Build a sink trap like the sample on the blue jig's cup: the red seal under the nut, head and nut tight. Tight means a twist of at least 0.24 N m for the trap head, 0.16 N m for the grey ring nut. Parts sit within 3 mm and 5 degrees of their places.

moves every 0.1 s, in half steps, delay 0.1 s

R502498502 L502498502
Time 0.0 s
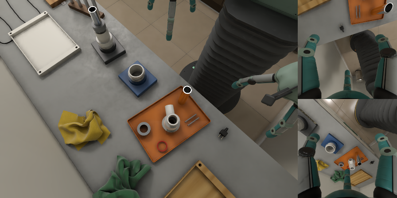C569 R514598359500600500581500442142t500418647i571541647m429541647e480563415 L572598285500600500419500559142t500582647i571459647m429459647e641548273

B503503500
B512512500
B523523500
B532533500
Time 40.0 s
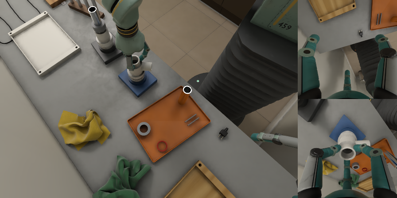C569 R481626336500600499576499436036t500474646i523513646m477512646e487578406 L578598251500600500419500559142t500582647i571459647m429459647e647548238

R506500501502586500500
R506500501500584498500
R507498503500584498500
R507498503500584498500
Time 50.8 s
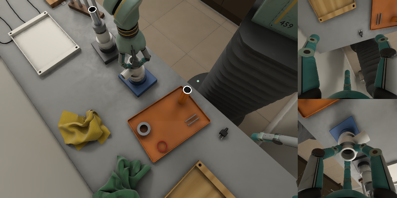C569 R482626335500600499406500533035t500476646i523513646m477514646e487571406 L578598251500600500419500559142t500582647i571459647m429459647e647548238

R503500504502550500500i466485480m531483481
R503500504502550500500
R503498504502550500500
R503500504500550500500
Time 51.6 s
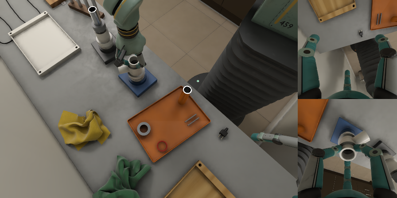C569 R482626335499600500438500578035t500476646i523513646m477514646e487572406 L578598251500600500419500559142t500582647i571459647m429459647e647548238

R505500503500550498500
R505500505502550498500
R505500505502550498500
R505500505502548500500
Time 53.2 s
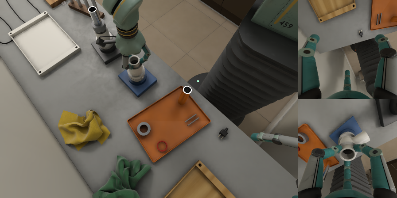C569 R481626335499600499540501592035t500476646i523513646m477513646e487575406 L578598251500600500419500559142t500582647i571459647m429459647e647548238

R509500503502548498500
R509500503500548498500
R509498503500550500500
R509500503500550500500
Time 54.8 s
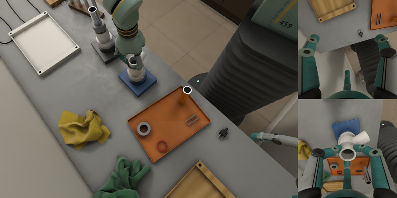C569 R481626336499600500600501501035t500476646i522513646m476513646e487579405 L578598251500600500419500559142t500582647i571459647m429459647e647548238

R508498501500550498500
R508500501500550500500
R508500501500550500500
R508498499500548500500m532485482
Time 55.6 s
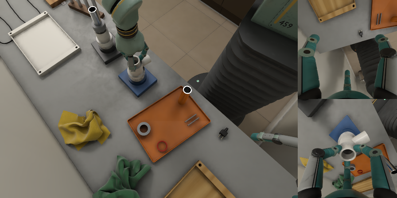C569 R481627336500600500585500448035t500476646i522513646m476513646e487581405 L578598251500600500419500559142t500582647i571459647m429459647e647548238

R508498499500550500500
R508500499500550500500
R508500499500548500500
R508498497500548500500
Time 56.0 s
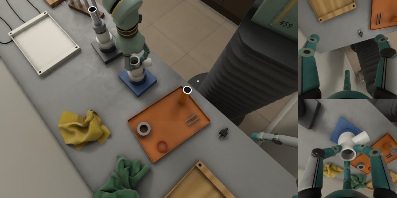C569 R481627336500600500570500429035t500476646i522513646m476513646e487582405 L578598251500600500419500559142t500582647i571459647m429459647e647548238

R508498497498548500500
R508500497500548500500
R506500497500548500500
R506498497500548500500
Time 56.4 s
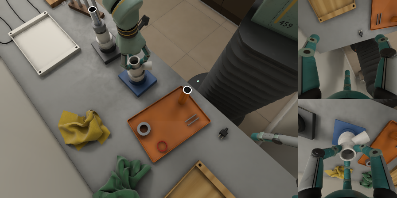C569 R482627336500600500545500411035t500476646i522513646m476513646e487583405 L578598251500600500419500559142t500582647i571459647m429459647e647548238

R506498497500550500500
R506500497498550500500
R506500497498550500500
R506498497498548500500t500523488i466486480m533486481
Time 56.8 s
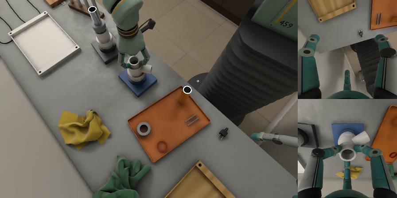C569 R482627336500600500518500402035t500476646i522513646m476513646e487584404 L578598251500600500419500559142t500582647i571459647m429459647e647548238

R506498497500548500500
R506498497500544500500
R504498497500530500500
R504498497500516500500
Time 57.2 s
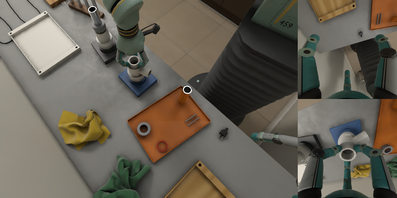C569 R482627336500600500491500400035t500476646i522513646m476514646e487586404 L578598251500600500419500559142t500582647i571459647m429459647e647548238

hold
hold
hold
R504498497500500500500
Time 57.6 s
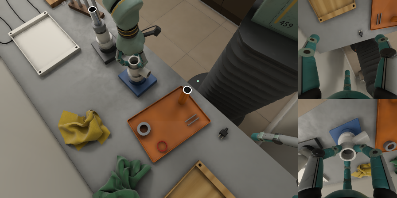C569 R482627336500600500484500401035t500477646i522513646m476514646e487586404 L578598251500600500419500559142t500582647i571459647m429459647e647548238

R504500497500506500500
R504498497500510500500
R504498497500514500500
R504500497500516500500
R504500497500516500500
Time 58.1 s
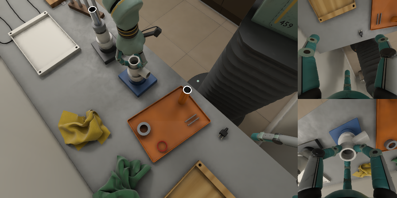C569 R482627336500600500479500402035t500477646i522513646m476514646e487586404 L578598251500600500419500559142t500582647i571459647m429459647e647548238

R504498497498516500500
R504498497500516500500
R504500497500516502500
R504500497500518502500
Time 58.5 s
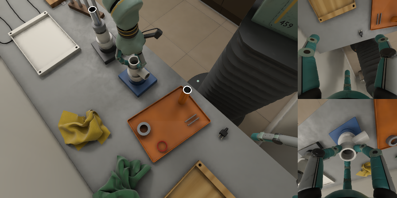C569 R482627336500600499471500404035t500477646i522513646m476514646e487587404 L578598251500600500419500559142t500582647i571459647m429459647e647548238

R504498497500518500500
R504498497500516500500
R504500497500516500500
R504500497500516500500
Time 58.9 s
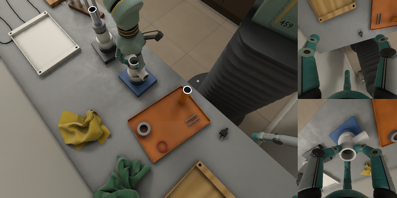C569 R482627336500600500461500408035t500477646i522514646m476514646e487587403 L578598251500600500419500559142t500582647i571459647m429459647e647548238

R504500497500516500500
R504498497500516500500
R504498497500518500500
R504500497500518500500
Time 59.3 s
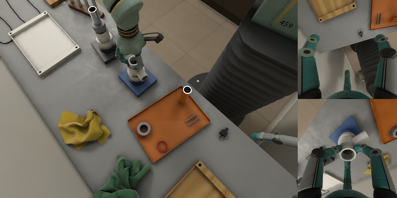C569 R482627336500600500453500412035t500477646i522514646m476514646e487588403 L578598251500600500419500559142t500582647i571459647m429459647e647548238

R504500499500516500500
R504498499500516500500
R504498499500514500500
R502498498500510500500
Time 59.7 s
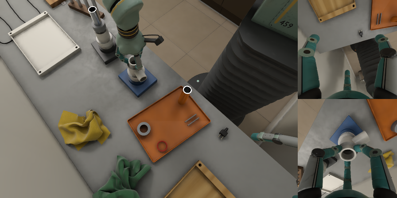C569 R482627336500600500444500417035t500477646i522514646m476514646e487588403 L578598251500600500419500559142t500582647i571459647m429459647e647548238

hold
hold
hold
R502498500t500515494i477490489m523490490
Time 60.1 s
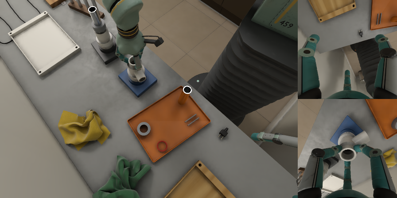C569 R482627336500600500440500420037t500475646i523514647m476514646e487589403 L578598251500600500419500559142t500582647i571459647m429459647e647548238

Rt500504498i494497498m506498498
Rt500499500i501500500m499500500
Rt500498500i501501500m498501500
Rt500497500i502502500m498502500
R504498501t500495500i504503500m496503500
Rt500489500i509506500m491506500
Rt500491500i510506500m490506500
Rt500495500i506503500m495503500
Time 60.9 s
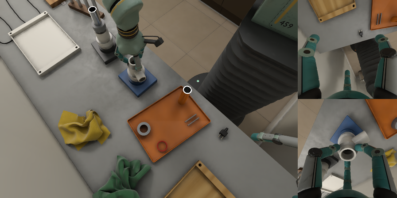C569 R482627336500600500440500420049t500468646i527516646m471517646e487589403 L578598251500600500419500559142t500582647i571459647m429459647e647548238

Ri501500500m500499500
R502496502500496500500m502498500
R502494500500484502500m502499500
R502494500500470502500
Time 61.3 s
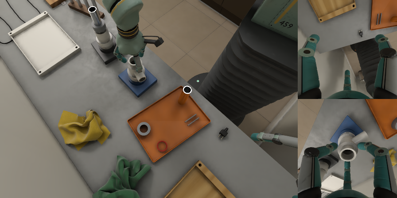C569 R482627336500600500440500420059t500463646i533519646m467519646e487589403 L578598251500600500419500559142t500582647i571459647m429459647e647548238

R504494497500458502500
R504496499500446500500
R504496499500420500500
R502498502500394500500
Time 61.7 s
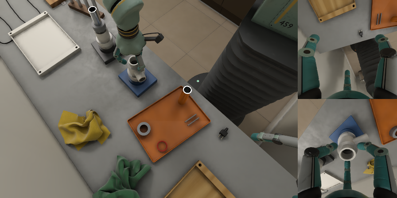C569 R482626336500600500458500409058t500463646i532519646m467519646e487587403 L578598251500600500419500559142t500582647i571459647m429459647e647548238

R502498502500376500500
R502496502500370500500
R502496502500368500500
R504496501500366500500
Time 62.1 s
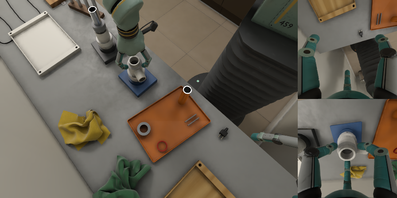C569 R482627336500600500519500402058t500463646i532519646m467519646e487584404 L578598251500600500419500559142t500582647i571459647m429459647e647548238

R504496501500366500500
R504496501500366500500
R502496500500366500500
R502498500500366500500
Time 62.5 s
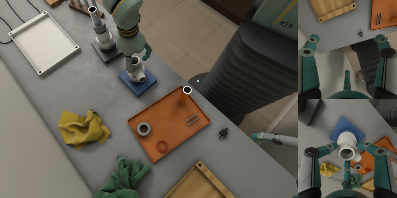C569 R482626336500600500581500442058t500463646i532519646m468519646e487581405 L578598251500600500419500559142t500582647i571459647m429459647e647548238

R502496500500366500500
R502496502498366502500
R502496502498366502500
R504498501500366500500
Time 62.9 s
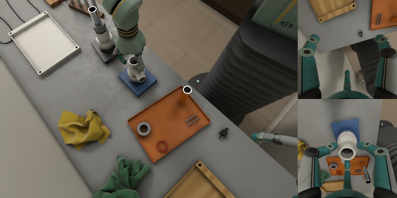C569 R481626336500600500599500514058t500463646i532519646m467519646e487578405 L578598251500600500419500559142t500582647i571459647m429459647e647548238

R504496501500366500500
R504496501500366500500
R502496500500366502500
R504496501500366502500
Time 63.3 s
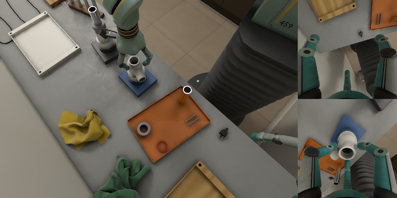C569 R482626336500600500563500578058t500463646i532519646m468519646e487576406 L578598251500600500419500559142t500582647i571459647m429459647e647548238

R504498501500366500500
R504498501500366500500
R502498500500366500500
R502496500500374500500
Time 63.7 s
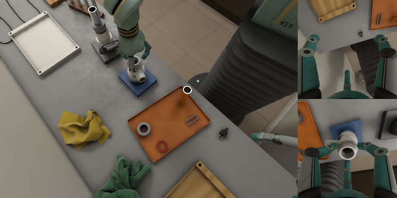C569 R482626335500600500501500600058t500463646i532519646m468519646e487574406 L578598251500600500419500559142t500582647i571459647m429459647e647548238

R502496500500398500500
R502496500500428500500
R504496501500460500500
hold
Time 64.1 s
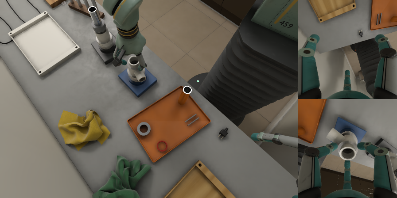C569 R482626335500600500439500580058t500463646i532519646m467519646e487573406 L578598251500600500419500559142t500582647i571459647m429459647e647548238

hold
hold
hold
R502498500t500504500i496498500m504498500
R500498500
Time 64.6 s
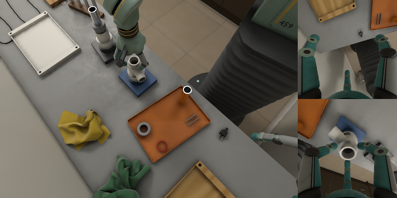C569 R482626335500600500430500571058t500463646i532519646m467519646e487573406 L578598251500600500419500559142t500582647i571459647m429459647e647548238

Rt500504500i496498500m504498500
Rt500504500i496498500m504498500
Rt500504500i496498500m504498500
Rt500504500i496497500m503498500
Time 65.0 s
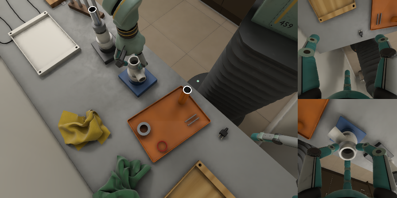C569 R482626335500600500430500572048t500468646i528516646m472517646e487573406 L578598251500600500419500559142t500582647i571459647m429459647e647548238

Rt500504500i496497500m503498500
Rt500504500i496497500m503498500
Rt500499500i501500500m503498500
Rt500499500i501500500m504498500
Rt500509497i488493495m510494496
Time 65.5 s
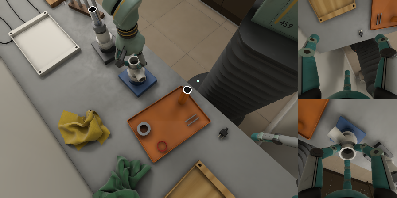C569 R482626335500600500430500572040t500472647i525514647m476514647e487573406 L578598251500600500419500559142t500582647i571459647m429459647e647548238

Rt500519493i477487489m521488490
Rt500522491i473485485m525486486
Rt500518492i477486488m521488488
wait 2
R502496500500506502500m521488489
R502498500500516502500
